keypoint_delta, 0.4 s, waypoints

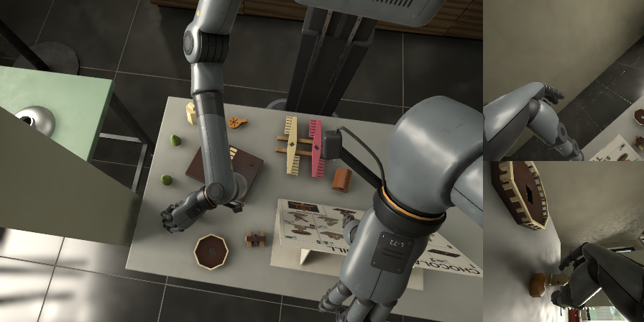R -222 928 142, -67 70 23, -53 -24 -81, 27, tips 17 16 124, 26 76 125, 6 44 75, -13 40 66. L 126 459 2, 0 100 0, 27 0 96, 96, tips 17 13 122, 29 -106 123, 6 -107 125, -18 -107 121. Base. Camera 957, -2 95 31, 100 2 0

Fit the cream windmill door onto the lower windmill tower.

R500500500496498493505501506t500505500i499494500m500500500r500500500 L500500500 B500500500
